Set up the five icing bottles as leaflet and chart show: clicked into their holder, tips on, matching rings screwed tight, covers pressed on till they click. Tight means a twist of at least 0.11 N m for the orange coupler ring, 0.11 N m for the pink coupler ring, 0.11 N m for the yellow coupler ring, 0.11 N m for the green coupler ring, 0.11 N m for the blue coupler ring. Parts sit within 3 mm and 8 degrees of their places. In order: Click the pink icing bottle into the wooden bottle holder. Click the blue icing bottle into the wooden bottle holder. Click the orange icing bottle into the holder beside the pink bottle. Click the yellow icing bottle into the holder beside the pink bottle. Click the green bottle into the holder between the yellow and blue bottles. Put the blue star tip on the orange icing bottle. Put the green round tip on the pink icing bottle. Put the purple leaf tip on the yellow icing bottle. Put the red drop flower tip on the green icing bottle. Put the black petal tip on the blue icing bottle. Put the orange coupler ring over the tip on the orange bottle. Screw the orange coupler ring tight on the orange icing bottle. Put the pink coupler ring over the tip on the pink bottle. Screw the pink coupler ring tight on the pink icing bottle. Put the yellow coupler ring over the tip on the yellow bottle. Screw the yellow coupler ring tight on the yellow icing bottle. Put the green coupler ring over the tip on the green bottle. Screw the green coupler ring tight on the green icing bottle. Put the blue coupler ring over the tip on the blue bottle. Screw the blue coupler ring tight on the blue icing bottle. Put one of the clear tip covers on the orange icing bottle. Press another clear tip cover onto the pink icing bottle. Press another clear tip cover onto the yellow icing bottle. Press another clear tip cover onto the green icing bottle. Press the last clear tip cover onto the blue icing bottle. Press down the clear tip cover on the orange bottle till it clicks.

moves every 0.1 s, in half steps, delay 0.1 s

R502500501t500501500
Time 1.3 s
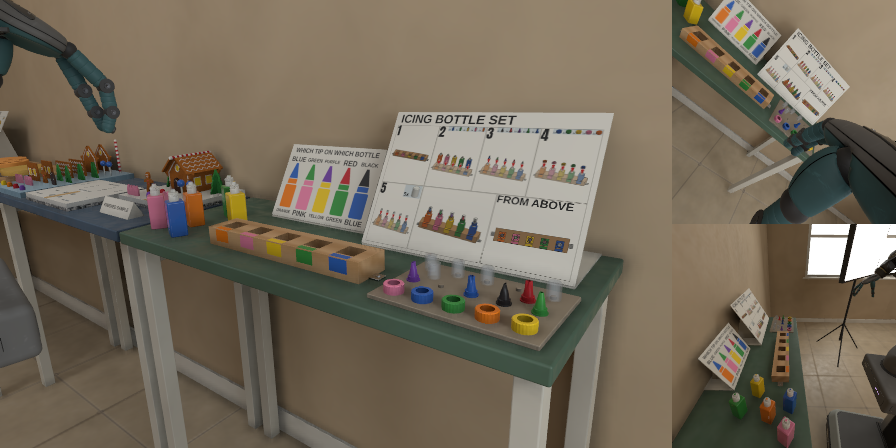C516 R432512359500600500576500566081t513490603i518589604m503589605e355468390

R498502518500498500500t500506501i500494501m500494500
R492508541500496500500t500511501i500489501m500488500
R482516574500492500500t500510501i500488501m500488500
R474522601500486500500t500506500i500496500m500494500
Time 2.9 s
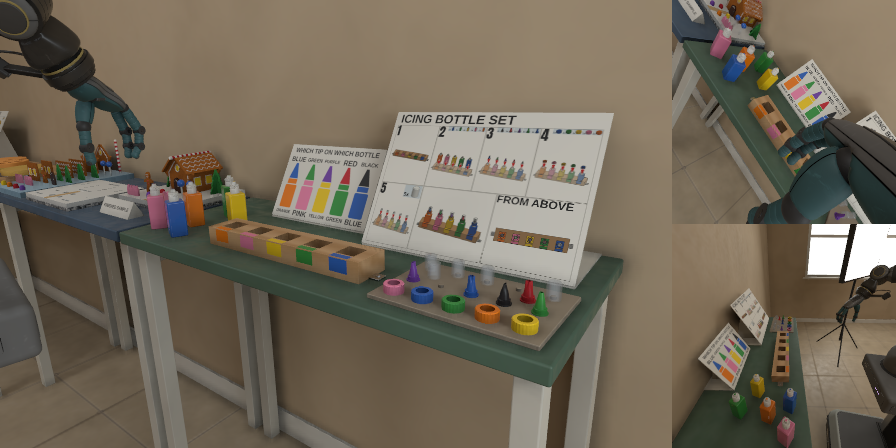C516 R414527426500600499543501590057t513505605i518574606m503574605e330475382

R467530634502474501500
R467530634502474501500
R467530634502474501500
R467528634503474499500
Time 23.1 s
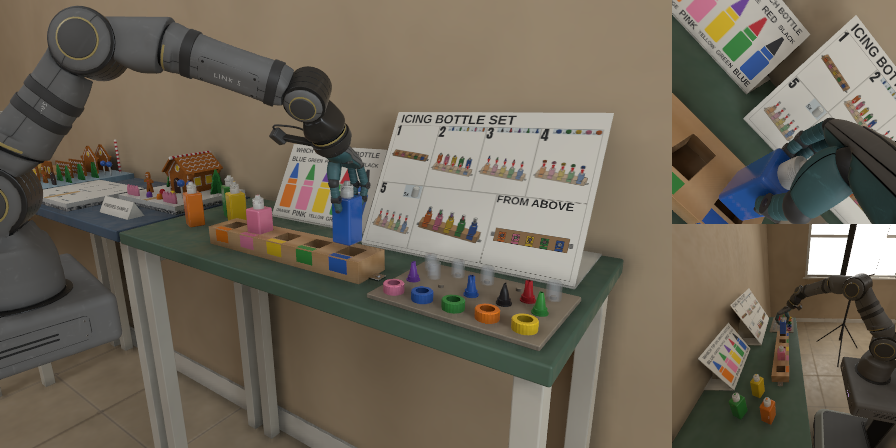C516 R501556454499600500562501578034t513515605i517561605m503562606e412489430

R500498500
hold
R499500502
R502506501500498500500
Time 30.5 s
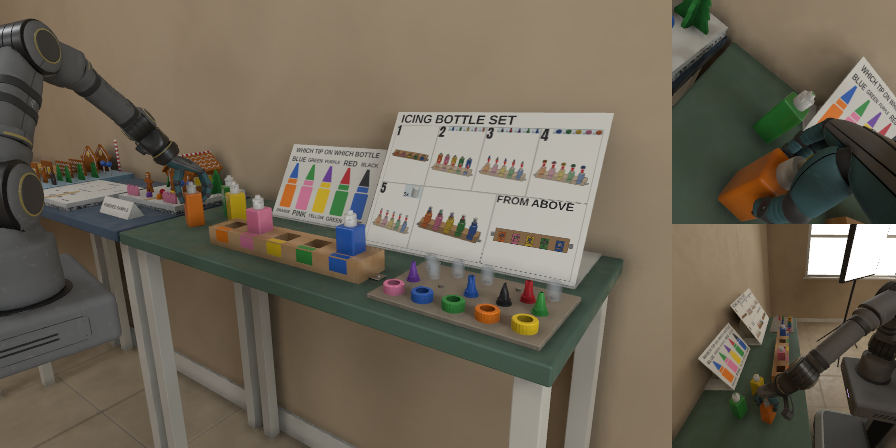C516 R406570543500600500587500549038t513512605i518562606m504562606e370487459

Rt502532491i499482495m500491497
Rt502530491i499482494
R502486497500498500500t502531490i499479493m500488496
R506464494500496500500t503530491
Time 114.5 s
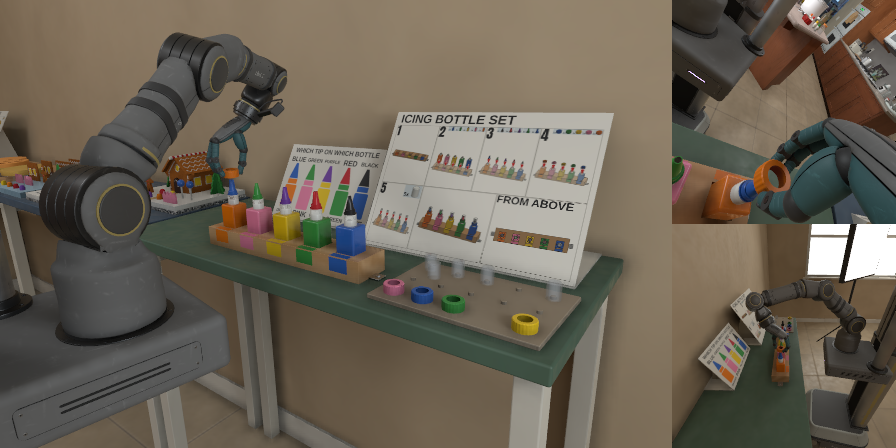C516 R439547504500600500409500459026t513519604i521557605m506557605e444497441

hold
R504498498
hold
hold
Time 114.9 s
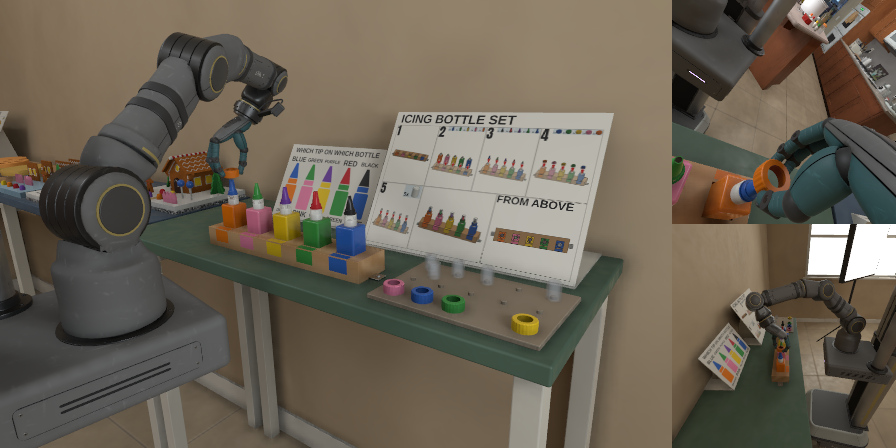C516 R439547504500600500409500459026t514518604i521557605m506556605e444497441

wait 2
R500504500500494500500
R497512501500490500500
R497526501502484501500
R499536502502478501500i498490497m499496499
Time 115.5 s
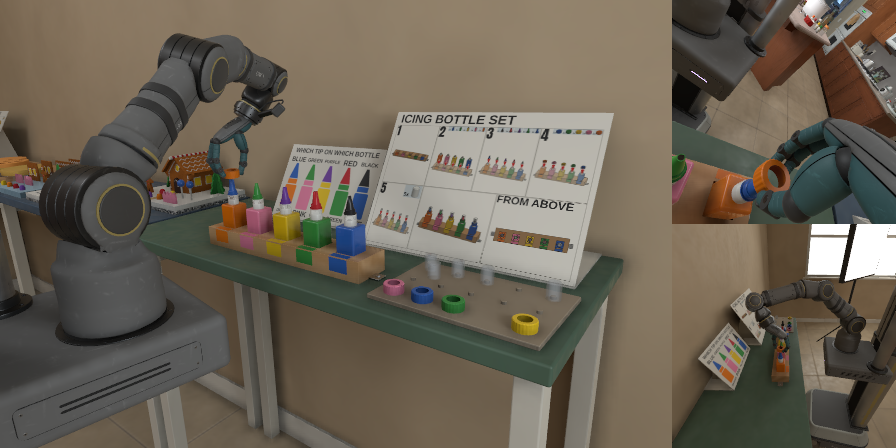C516 R439548504500600500410500457026t514518604i521557605m506556605e444498442

R500538500500474500500
R501536498500470500500
R501526498500468500500
R501520498500468500500
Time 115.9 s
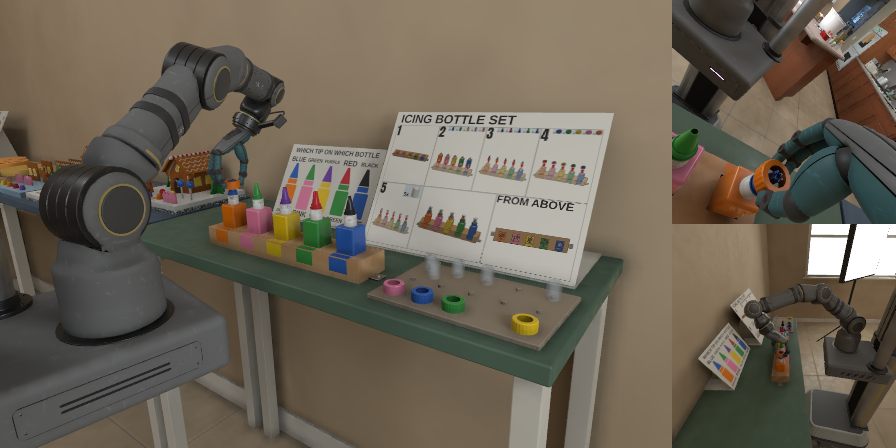C516 R439554504500600500417500444026t514519604i520557605m505556605e444501445

R501512498501470498500
R501508498501476498500
R501504498500504500500t501515497e494496498
R501504498500538500500
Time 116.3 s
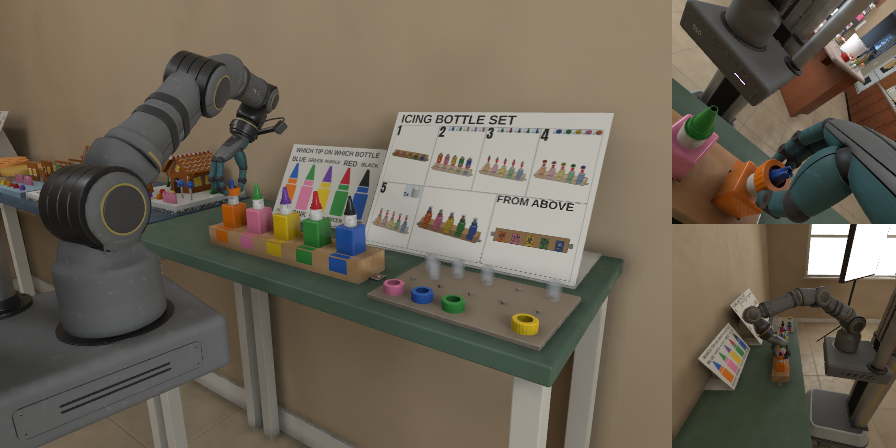C516 R439557504500600501428501430026t514519604i520557605m505556605e443503447

R503504499500580500500
R503502499502610501500
R504502501502628501500
R504502501502634501500
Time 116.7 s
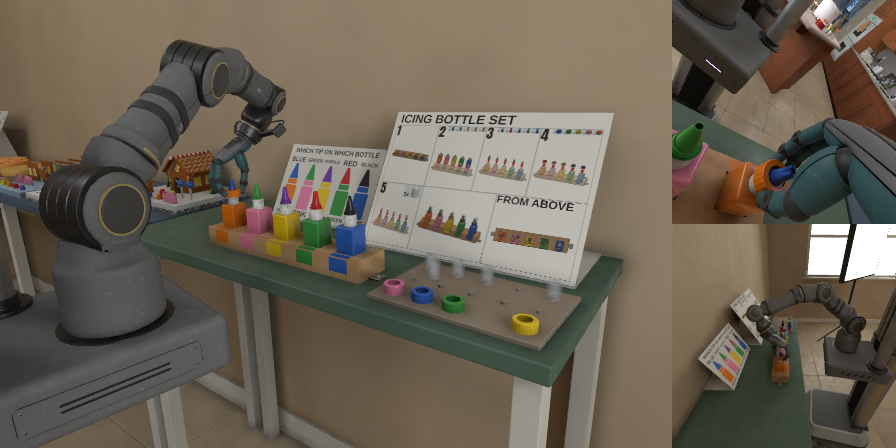C516 R439558504501600500412501452026t513519604i520557605m505556605e444498442

R504502501501634503500
R504500501501634503500
R504500501500634500500t500516496
R504500498500634500500
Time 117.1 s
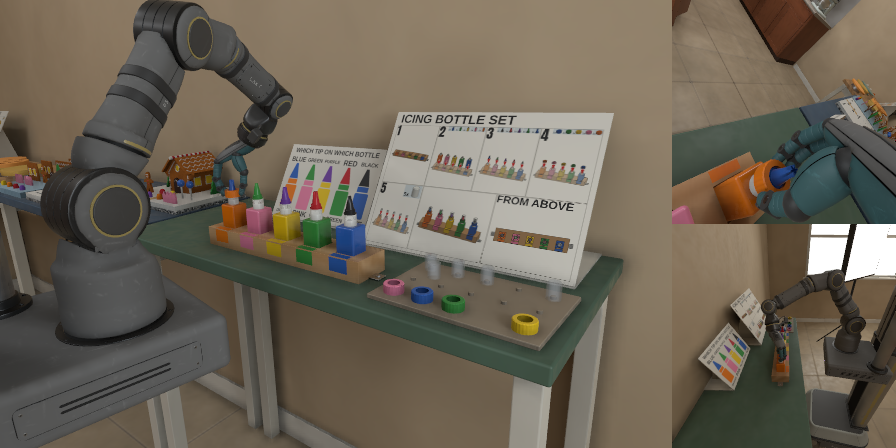C516 R439558504500600500407500538026t513518604i520557605m505556605e441485428

R504500498500634500500
R504502498502632501500
R504500498500612500500
R504500498501592498500t503515496
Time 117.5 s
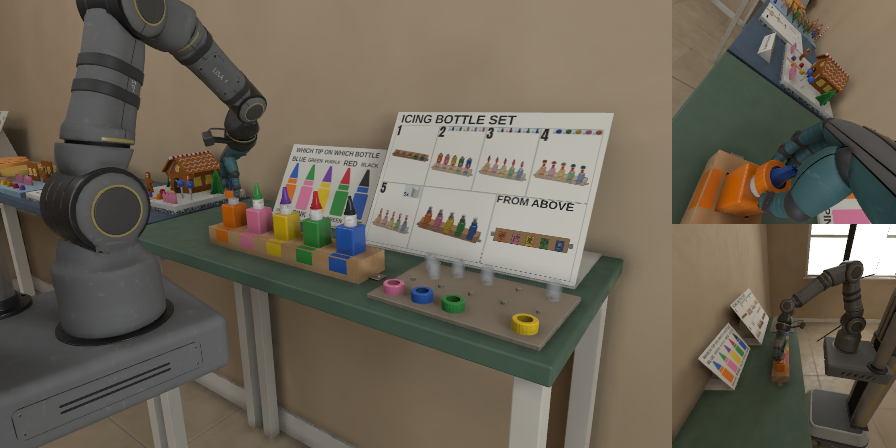C516 R440558504500600500462500593026t511519604i520557605m505557605e430477415

R504500498501574498500
R501500498501570498500
R500502500500568500500
R500502500500568500500
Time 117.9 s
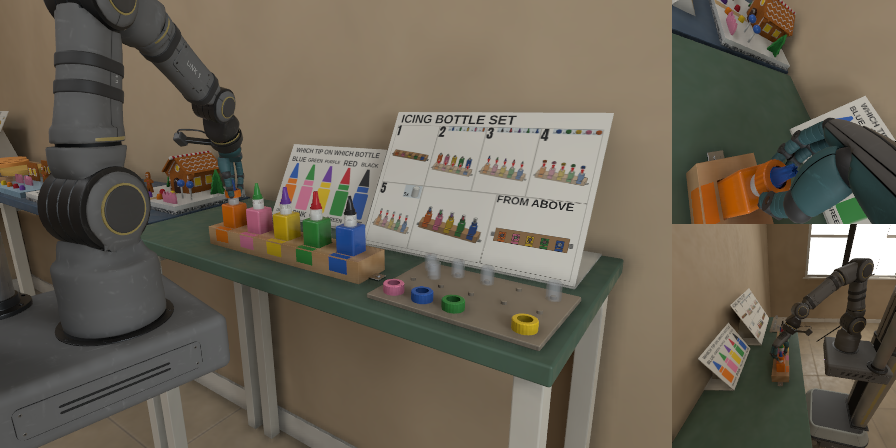C516 R440558504500600500507500600026t511519604i520557605m505557605e424475410

R500502500502570501500
R501500498500576500500
R503500499500596500500t504515497
R503500499500618500500
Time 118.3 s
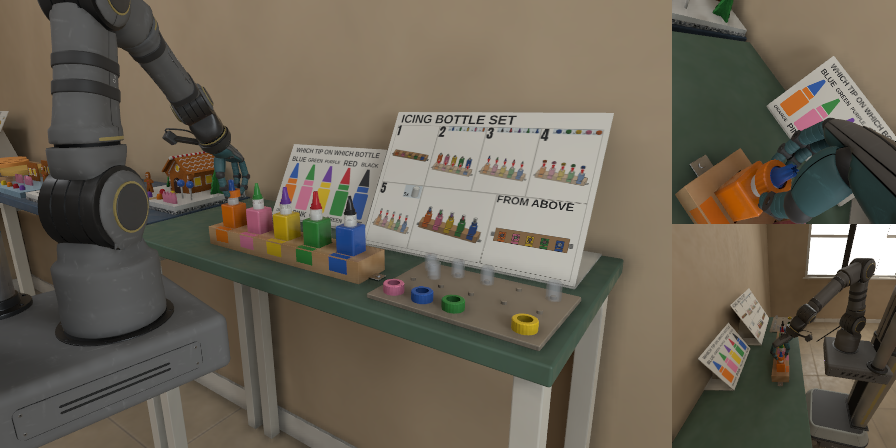C516 R440559503500600500551500586026t511519604i520557605m505557605e422475410

R503502499500632500500
R501502498500636500500
R500502500498636499500
R498502499498636499500
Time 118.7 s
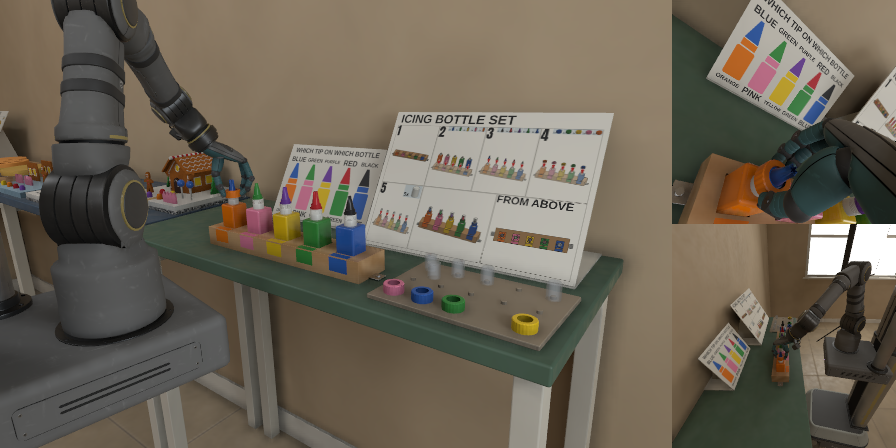C516 R440558503499600501595500532026t512519604i520557605m505557605e421478421

R498502499497636501500
R497502498499636502500
R498502499499636502500
R497502501499630502500
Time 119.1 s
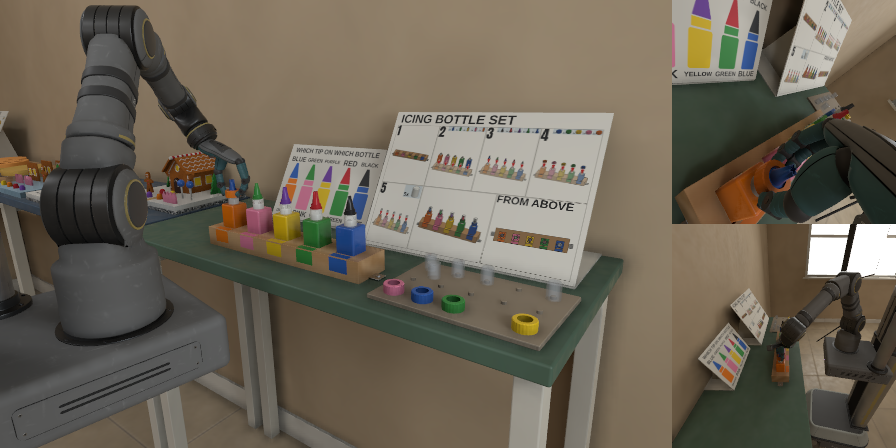C516 R440558503500600501589500454026t512519604i520557605m505557605e420488438

R498502499498610503500
R498502499498582503500t503510498i499493498m500497499
R500500500498548503500t501502500i500498500m500499500
Rt500499500i500501500m500501500
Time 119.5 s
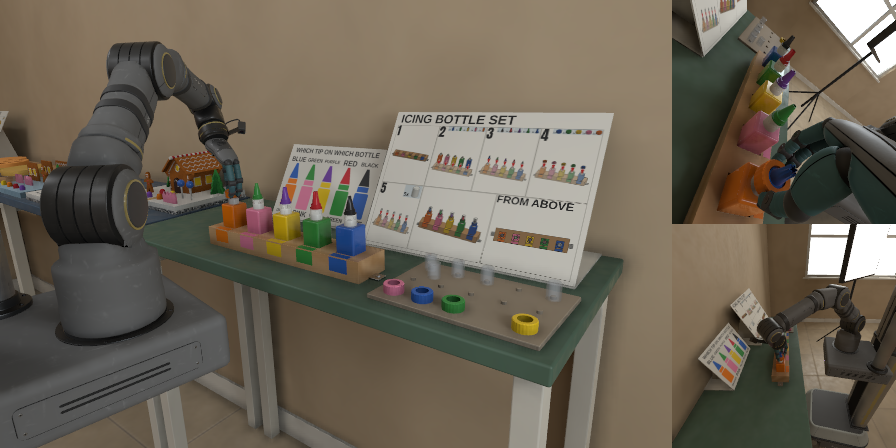C516 R439559503501600501541500409026t512519604i520557605m505557605e422498449

Rt500499500i500501500m500502500
Rt500498500i500502500m500502500
Rt500497500i500502500m500502500
Rt500494500i500507500m500507500
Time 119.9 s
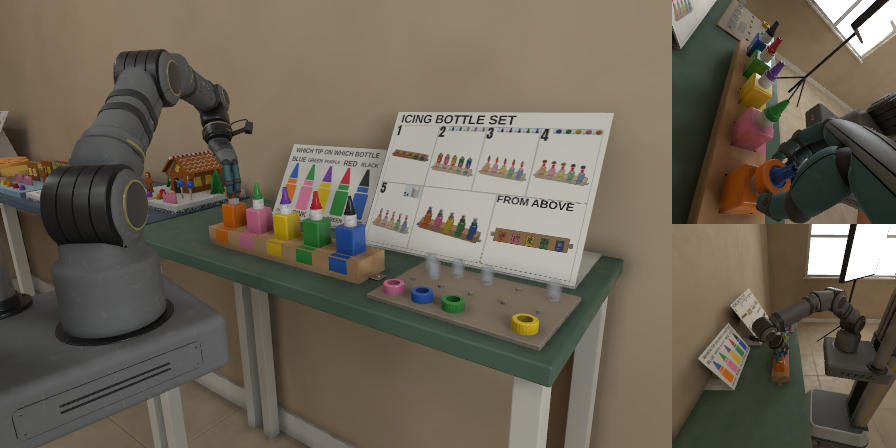C516 R439559504501600500532500405030t512517605i520559605m505559605e423501450

Rt501496500
R501498498
Rm501502500
hold
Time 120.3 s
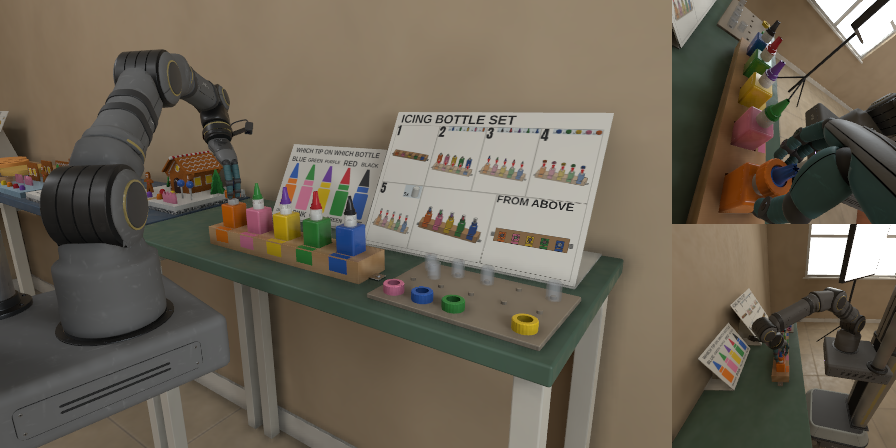C516 R439559504500600500532500405041t512512605i520566605m505566605e423501450

R502498497
R504496498500488500500
R504496498500466500500
R501496498500434500500
R501496498502404501500
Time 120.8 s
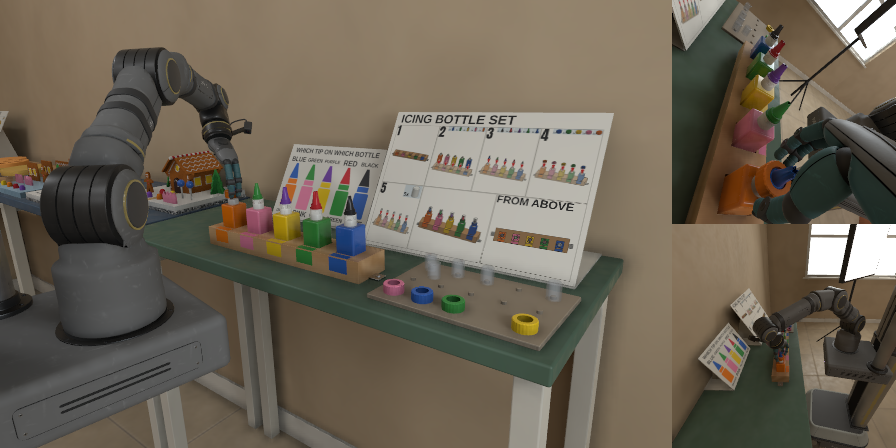C516 R440558503500600500538500408042t513512605i520566605m506566605e422499449

R501496498500380500500
R501494498501370498500
R501496498501366498500
R501496498501366498500
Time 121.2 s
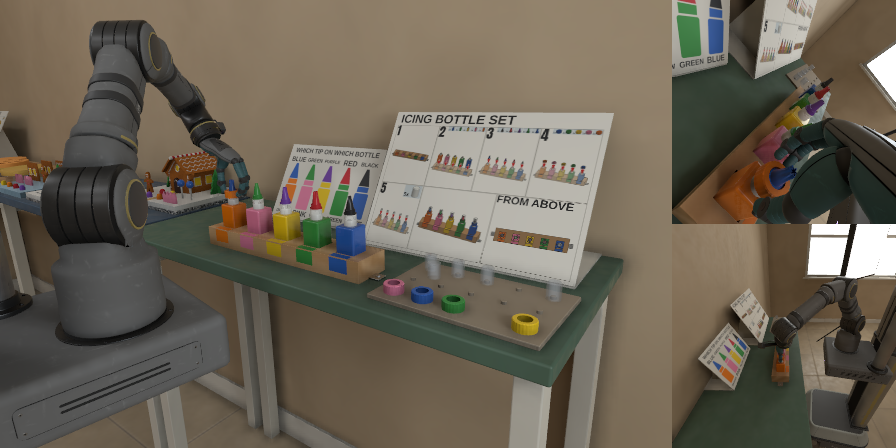C516 R440558504500600500585500448042t513512605i520566605m506566605e419489439

R499498497500366500500
R499498497500366500500
R499498497500366500500
R501498498500366500500
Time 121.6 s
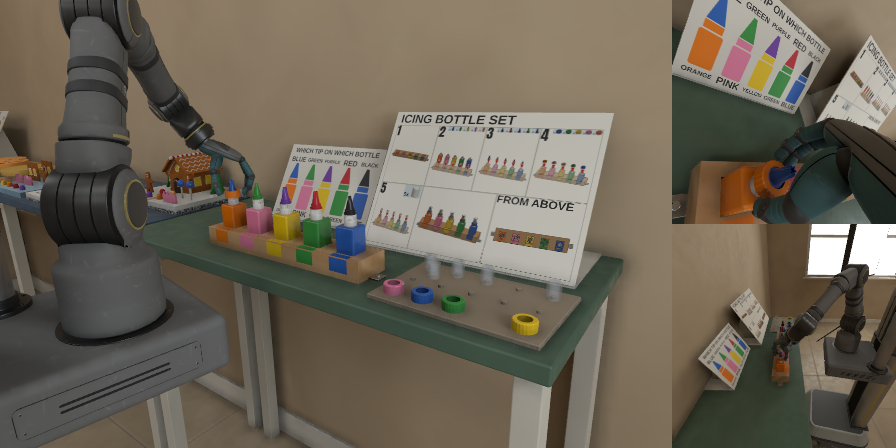C516 R439558503500600500597500525042t513512605i520566605m506566605e420479422

R501498498502376501500
R503498499502398501500
R504498501502418501500
R503498502502430501500
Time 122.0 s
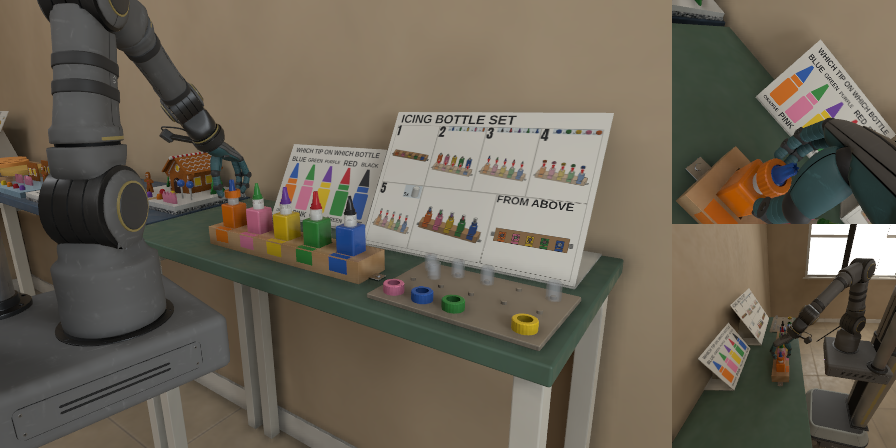C516 R439558503500600499554501584042t513512605i520566605m506566605e421475410

R504498501502432501500
R504498501503432499500
R504498501501430498500
R502498501500428500500
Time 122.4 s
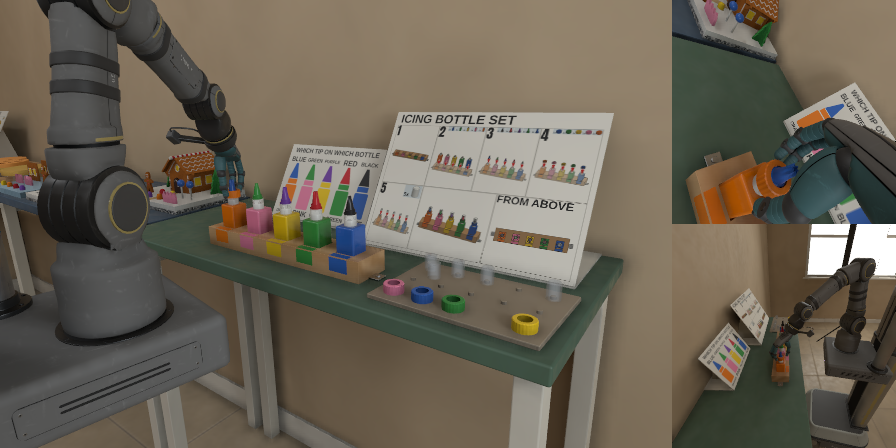C516 R439558503500600500521500598042t513512605i520566605m506566605e423475409

R502498501500414500500
R501498503502394501500
R501498503502376501500
R502498501502366501500
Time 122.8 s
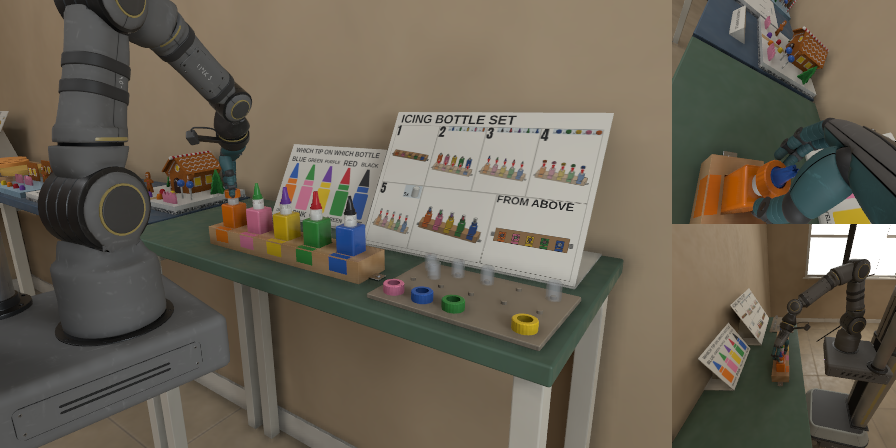C516 R439558503501600499468501595042t513512605i520566605m506566605e427476413

R503498499502364501500
R503500499500364500500
R503502499500364500500
R503502499498364499500t500502500i500499500m500499500e535576592
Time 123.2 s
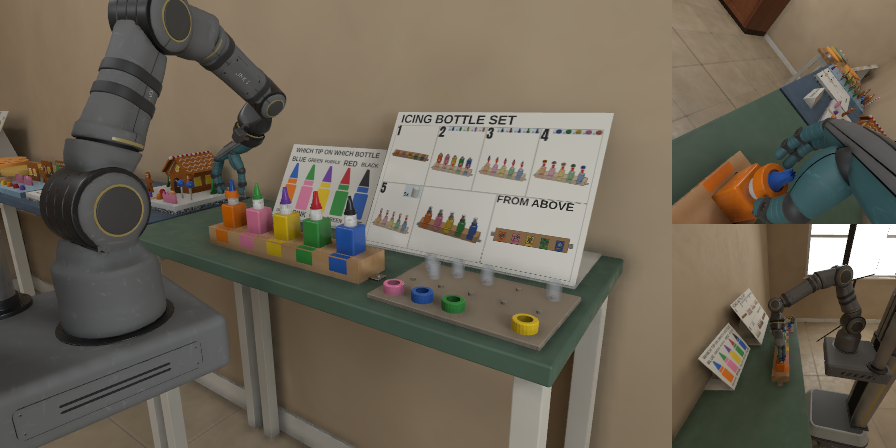C516 R439557504500600501410500543042t513512605i520566605m506566605e438483426

R504502498498364499500t500506500i500495500m500495500
R501500498498366499500
R501500498498382499500t500505500i500495500m500495500
R500502500498404499500t500504500i500495500m500495500
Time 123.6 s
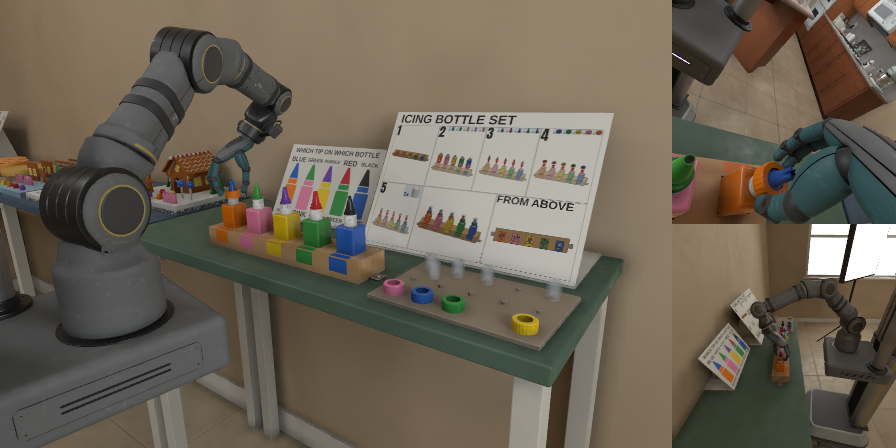C516 R439557503500600501406500465034t513516605i520563605m506562605e443496441

R501504498498438499500t500504500i500495500m500495500
R501504498499468497500t500499500i500495500m499500500
R501504498t499502500i499499500m500499500
R501506498t500509498i499497499m500496499
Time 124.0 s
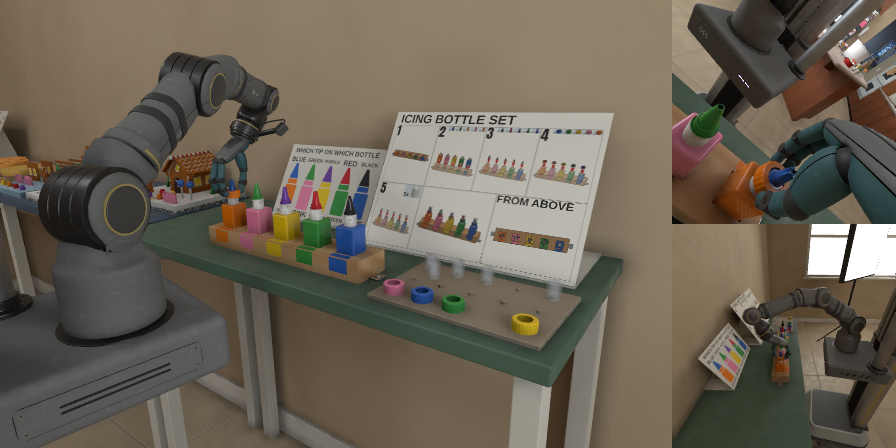C516 R439558503499600500431500428029t513517605i521558606m505559605e441503448

R501504498500516500500t501516496i499494498m500493498
R501504498500538500500t501518495i499492498m500492497
R501502498500572500500
R501502498500604500500
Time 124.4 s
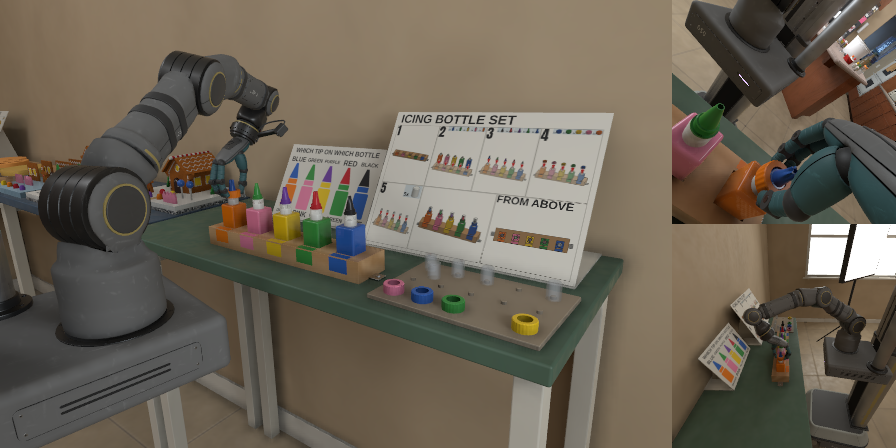C516 R439558503500600500426500433026t513519604i520557605m505558605e441502447

R501500498500626500500t501517496e500428428
R501500498501634503500
R501500498501636503500
R501500498501636503500
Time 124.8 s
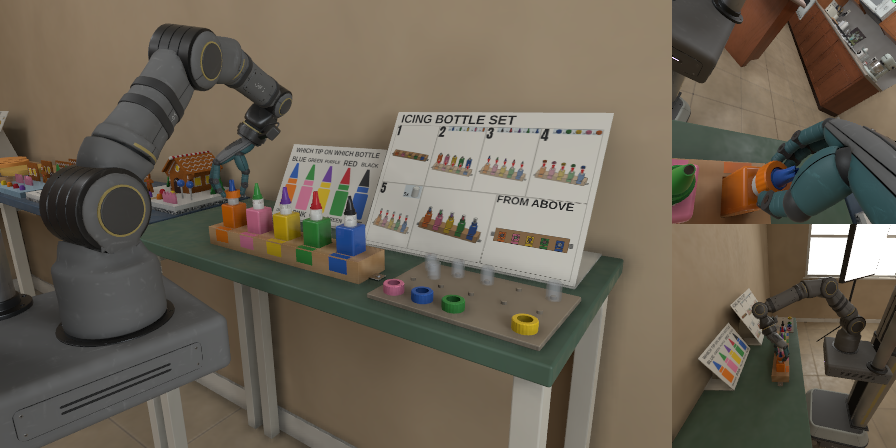C516 R439559503501600500400501492026t512519604i520557605m506558605e442492437

R501500498500636500500
R501502498500636500500
R501502498500636500500
R502502497502636501500
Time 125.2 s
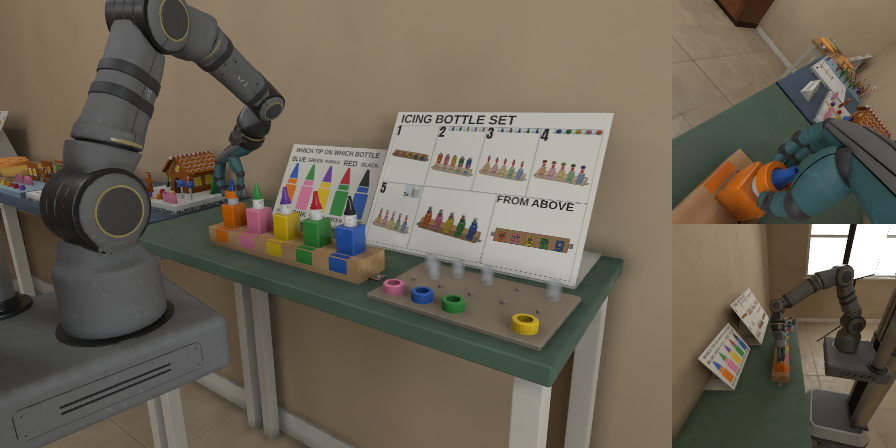C516 R439559503500600500425500566026t512519604i520557605m506558605e434481422

R502502497502620501500t504517496m499492498
R502500497502598501500
R501502498500578500500
R500502500500570500500
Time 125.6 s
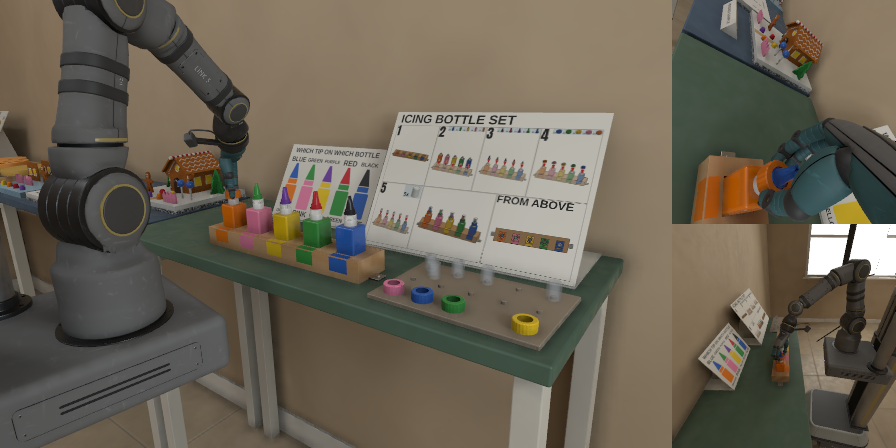C516 R439559503500600500488500599026t513520604i520558605m505559605e425476411

R500502500500566500500
R498502499500566500500
R500502500500566500500
R501502498500568500500
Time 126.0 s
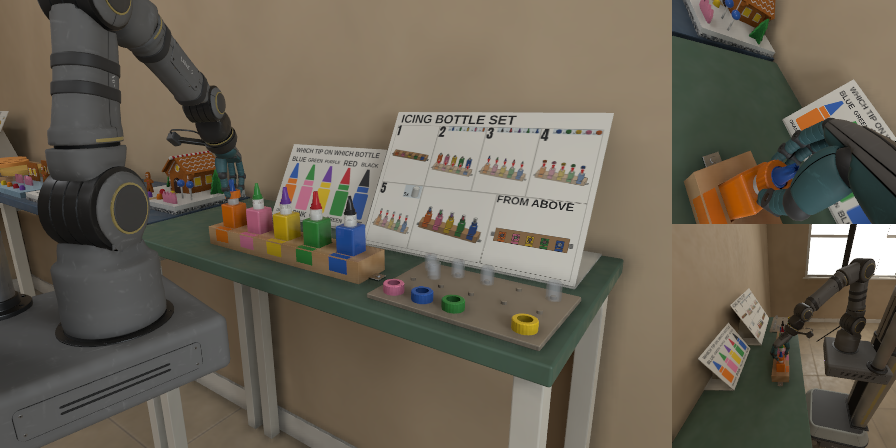C516 R439559503499600500523500597026t513520604i520558605m505559605e422475409

R503502499498584499500
R503502499498606499500
R503502502499626497500
R503502502499634497500
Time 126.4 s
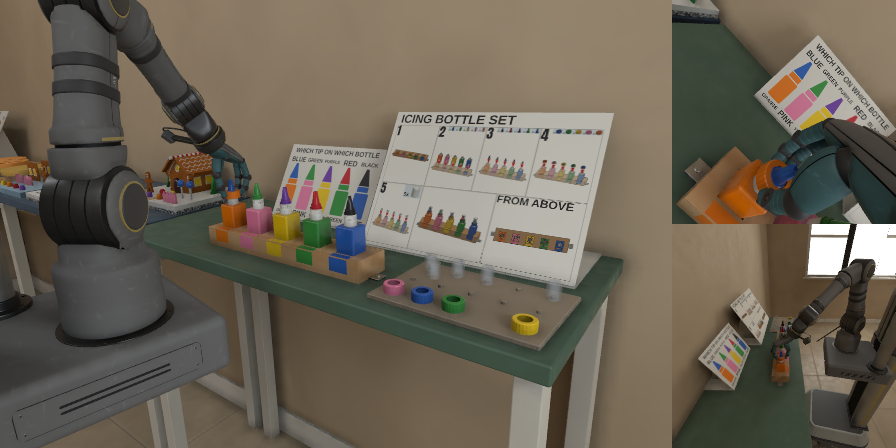C516 R439559503498600500569501573026t514520604i520558605m505559605e421476412

R502502501499636497500
R501502498498636499500
R501502498498636499500t500515496i499491498m500491497
R501502498498636499500
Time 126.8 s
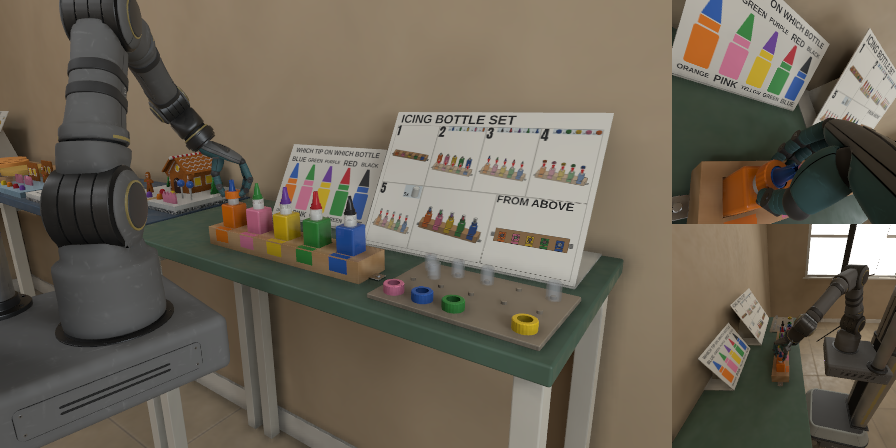C516 R439559504499600501600501502026t514520604i520558605m505559605e419481427

R501502498498636499500
R501502498497634501500
R501502498499620502500
R501502498499596502500t501515496i499493498m500492497
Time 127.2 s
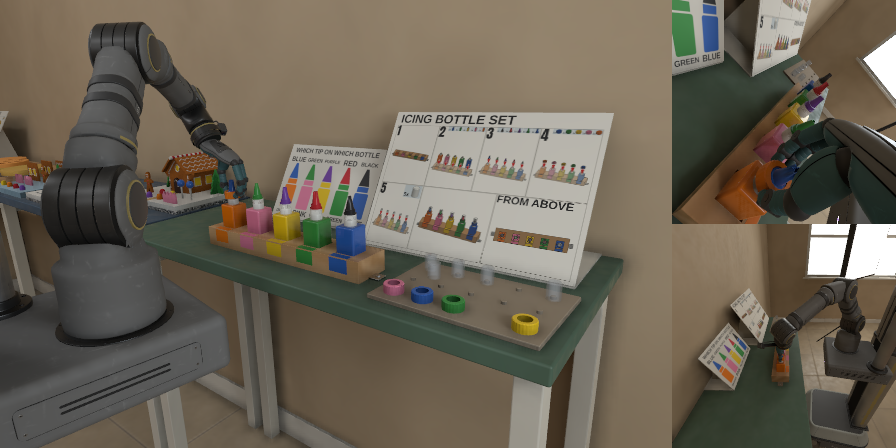C516 R440559503500600501571501429026t513520604i520557605m505558605e419493443

R501500498499562502500t501507499i499497499m500496499
R501500498497532501500t501500500i500501500m500501500
Rt500499500
R501498498500504500500t500499500i500502500m500502500
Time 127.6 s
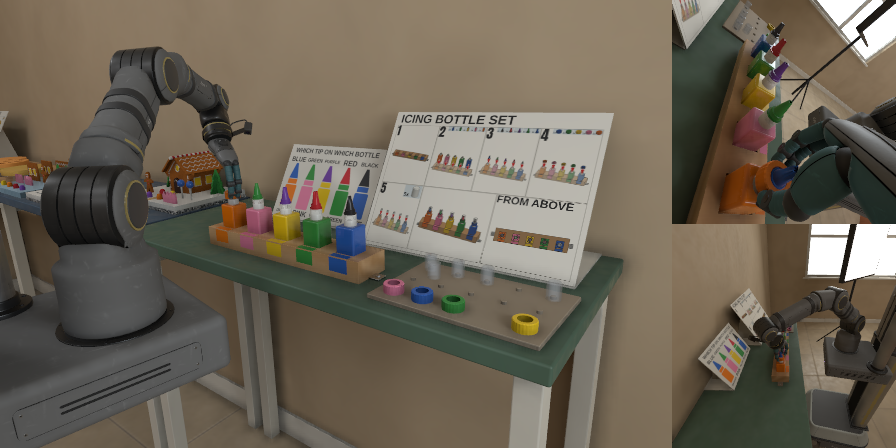C516 R440559503500600501533501406028t513519605i520558605m505559605e422500450

Rt500498500i500502500m500502500
Rt500497500i500504500m500504500
Rt500494500i500507500m500506500
Rt500495500
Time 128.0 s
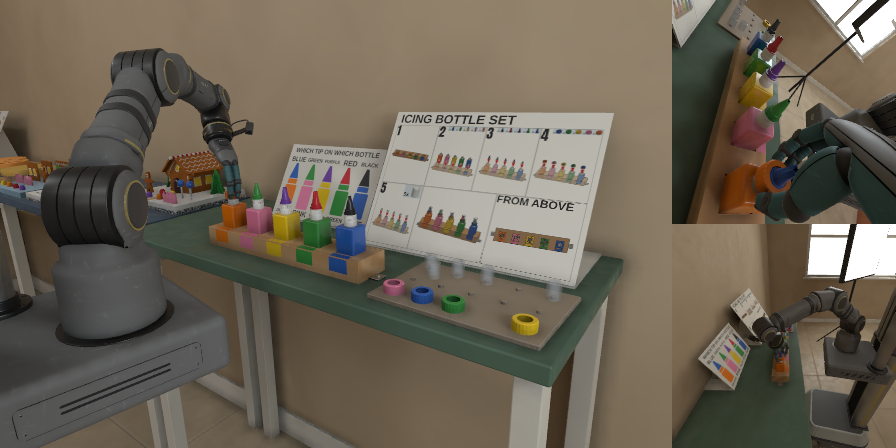C516 R439559503500600501532501405033t513516605i521561605m505562605e422500450

Rt500497500
hold
hold
R503498499500496500500
R503498499500478500500
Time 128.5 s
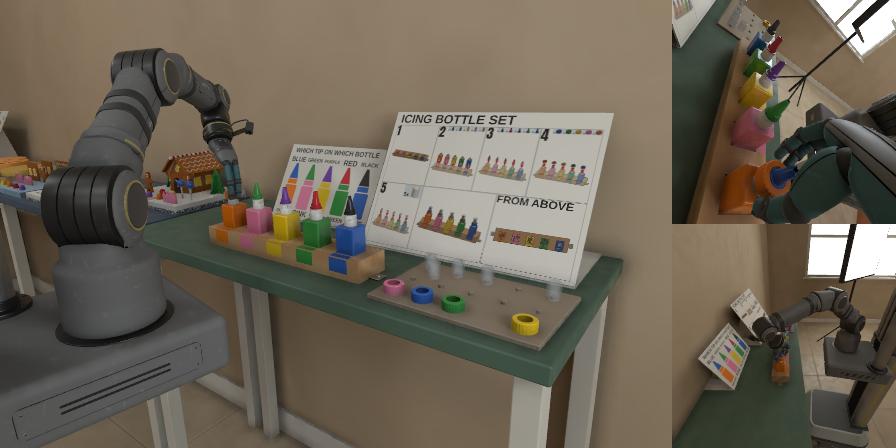C516 R439559503500600501532501405042t513512605i521567605m506567605e422500450

R503496499500452500500
R501496498500418500500
R501496498500390500500
R501496498500372500500
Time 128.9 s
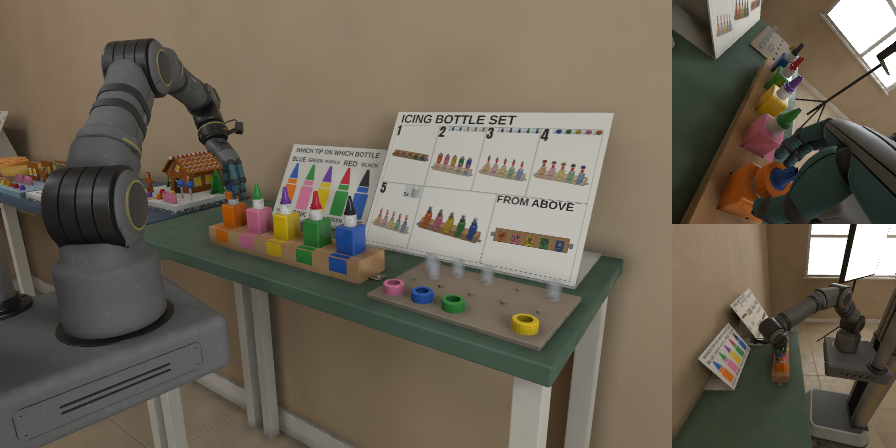C516 R440558504500600500560501420042t513512605i521567605m506567605e420497447

R498496499501366498500
R498498499501366498500
R498498499501366498500
R501498498500366500500
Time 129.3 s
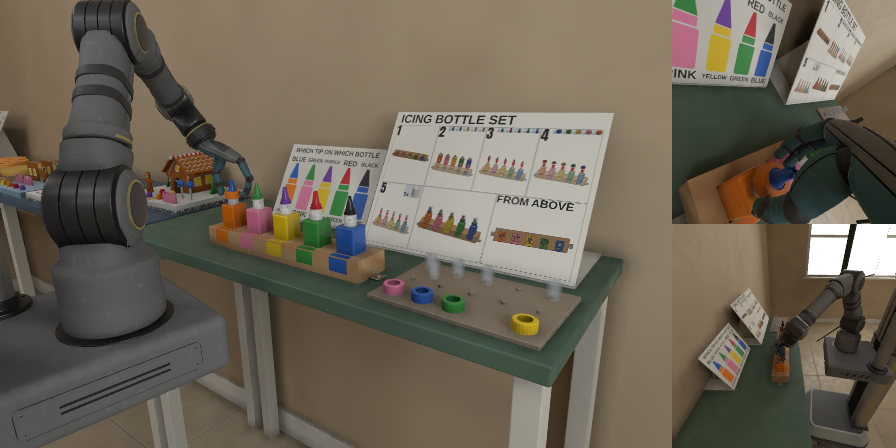C516 R440558504500600500599500485042t513512605i521567605m505567605e418485433

R501498498500366500500
R501498498500366500500
R499500497500368500500
R502498497502388501500
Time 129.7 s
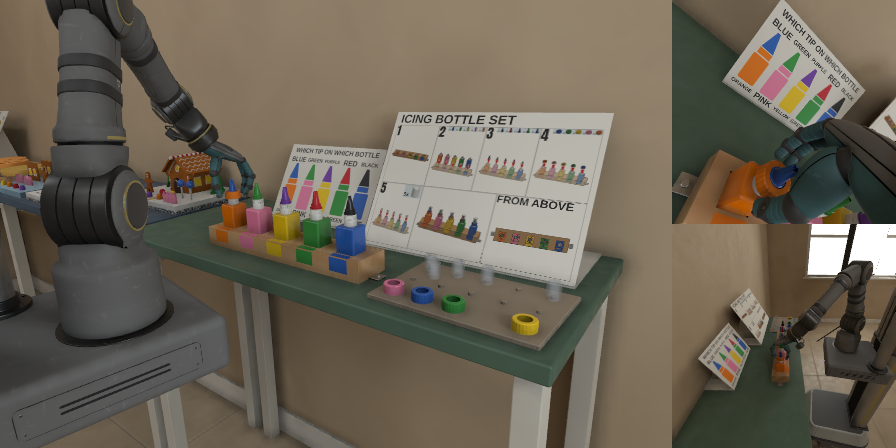C516 R439558503500600499579501561042t513512605i521567605m505567605e420477417

R504498498502408501500
R504496501502426501500
R506498502502430501500
R504498501502432501500
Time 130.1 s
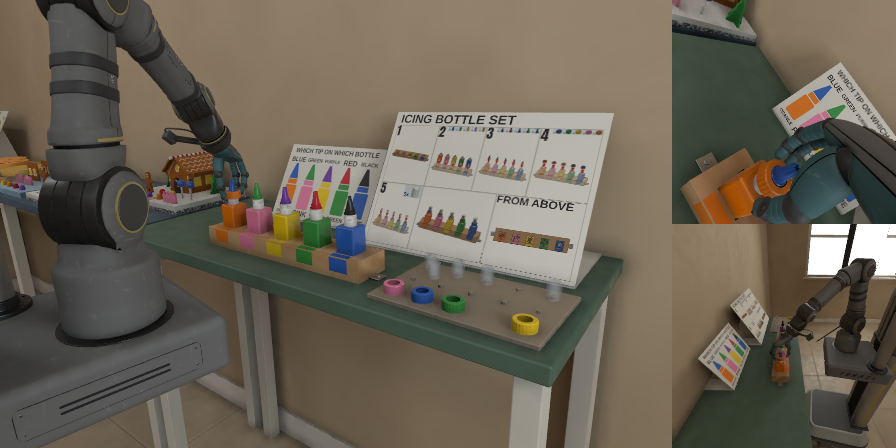C516 R439558503500600499535501594042t513512605i521567605m505567605e422475409

R504498501503430499500
R503498502501430498500
R502500501500424500500
R501498503500404500500
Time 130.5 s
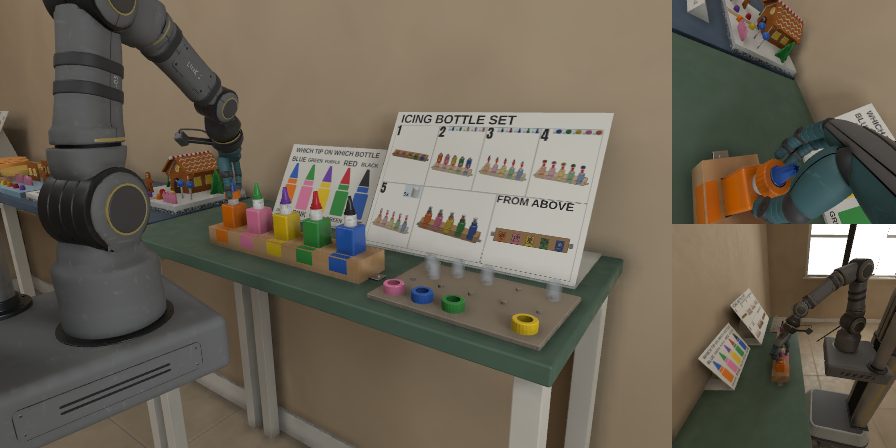C516 R440558503501600500495500600042t513512605i521567605m505567605e424476410

R500498500502384501500
R502498501502370501500
R502498501502364501500
R502500501499364502500
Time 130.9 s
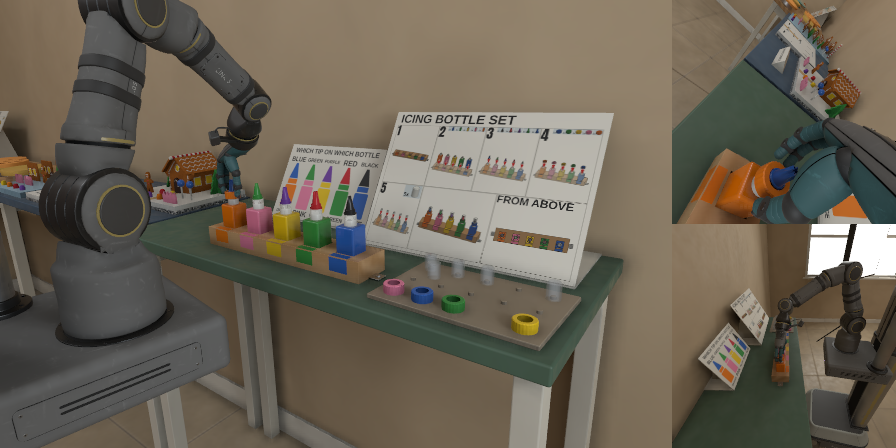C516 R439558503501600500434500575042t513512605i521567605m505567605e431478418

R503500499499364502500e550562591
R504502498500364500500
R504502498500364500500t500505500i499496500m500496500
R501502498498366499500t500506500i499495500m500495500
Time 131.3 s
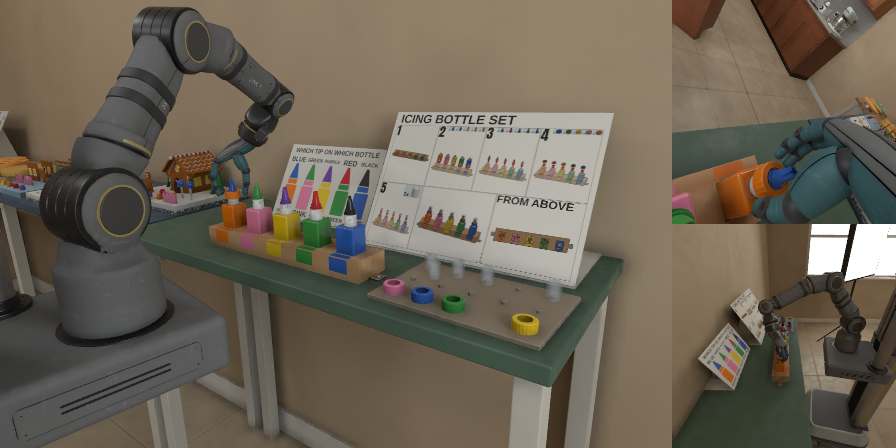C516 R439558504500600501400500504042t513512605i521567605m505567605e440488432

R501500498498374499500i500495500m500495500
R501502498498394499500t500505500i500495500m500495500
R501502498498420499500t500504500i500495500m500495500
R500504500499452497500t499499500i500495500m500495500
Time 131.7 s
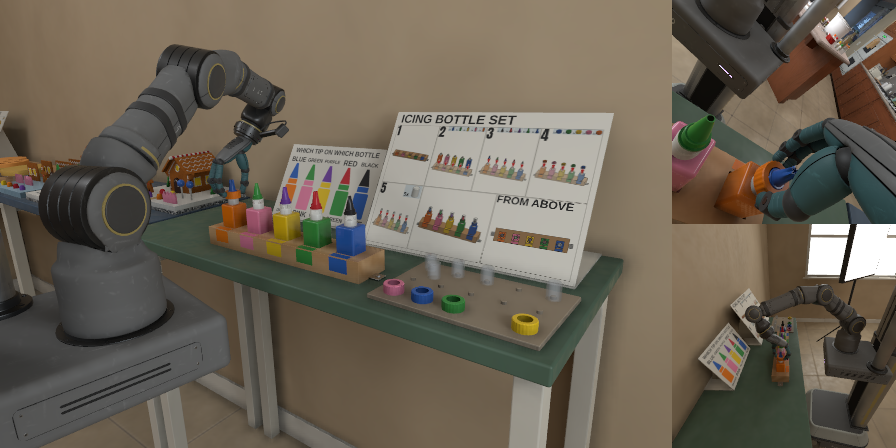C516 R440558504499600501418500443031t513517605i520561605m505561605e442500445

R500504500i500495500m499500500
R503504499t500506499i500498500m500499500
R503504499500506500500t501513497i499496498m500496498
R503504499500526500500t501517496i499493498m500493497
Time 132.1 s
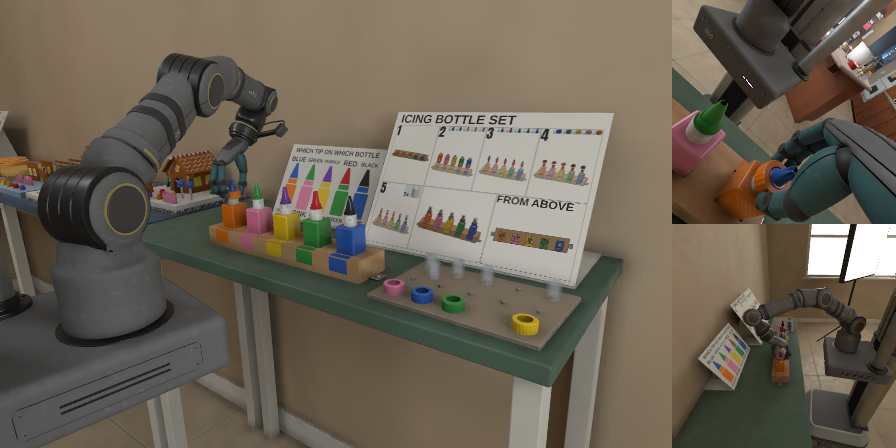C516 R439559504500600500432500427028t513518605i520558606m505559605e440504448

R501502498500552500500m500492497
R501502498500586500500t501515496i499492498
R501502498500612500500
R501500498502626501500e495426425
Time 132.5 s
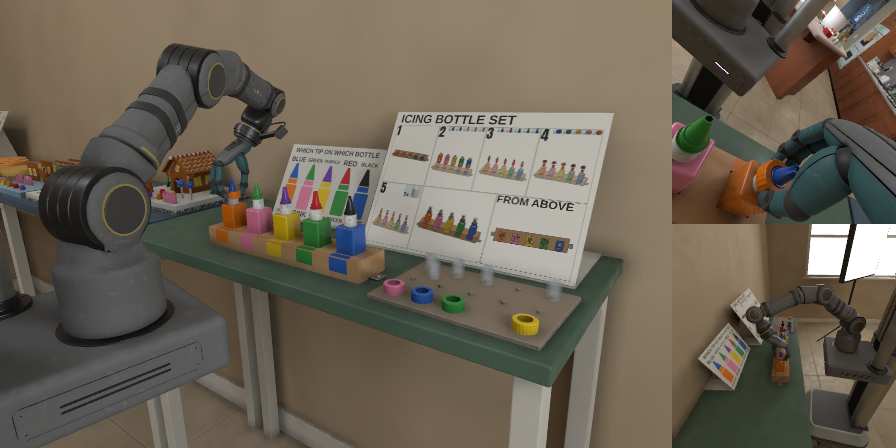C516 R439559504500600500411500454026t512520604i520558605m505558605e442500445

R501500498502630501500t502516496
R501500498502632501500
R501500498501632503500
R501500498501630503500
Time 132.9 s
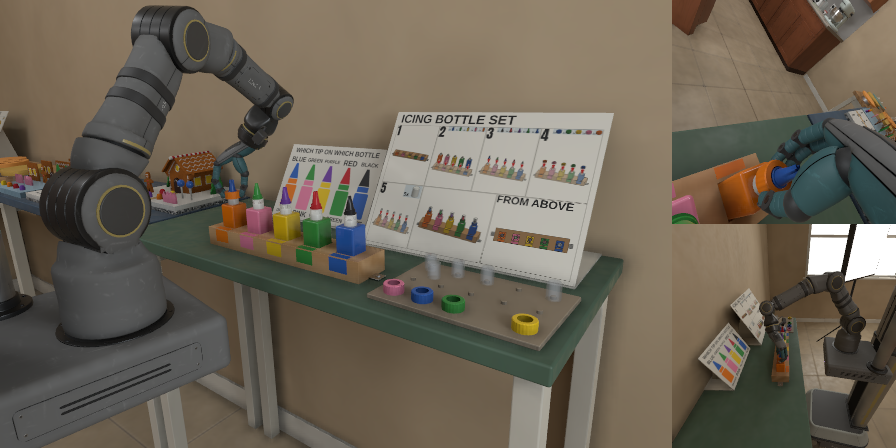C516 R439559504501600501404500528026t512519604i520557605m505557604e440488432

R501500498499630502500
R501500498500630500500
R501500498500624500500
R502500497500608500500
